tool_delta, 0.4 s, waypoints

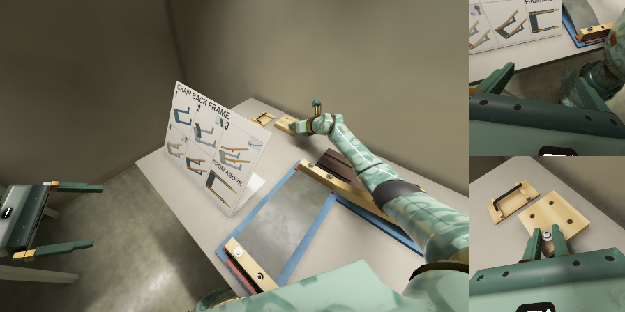R 285 469 609, -26 59 76, 95 0 33, 20. L -311 340 129, 74 61 30, 30 11 -95, 110. Base. Head -14 49. Camera 512, 0 75 66, 100 0 0

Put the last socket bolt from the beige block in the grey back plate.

R525497479501500498491 L500500500 B500500500 E500500
